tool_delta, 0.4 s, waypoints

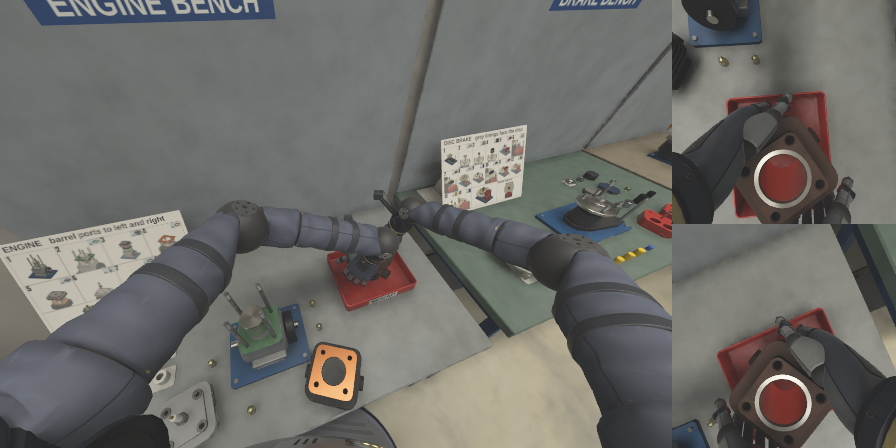R 109 608 454, -61 70 -37, 33 65 69, 0, tips 65 96 79, 23 80 104, 5 84 111, -13 79 106, -31 68 91. L 84 609 426, 25 70 66, 62 -64 44, 0, tips 65 -95 80, 23 -81 105, 5 -84 111, -13 -79 106, -32 -68 90. Base. Head 5 46. Camera 705, 0 72 69, 100 0 0

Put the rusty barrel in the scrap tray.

R501490501498499501500t500500500i500493498m500500500r500497500l501494497 L501506492500500499500t500500500i500507497m499500500r500505500l502505498 B500500500
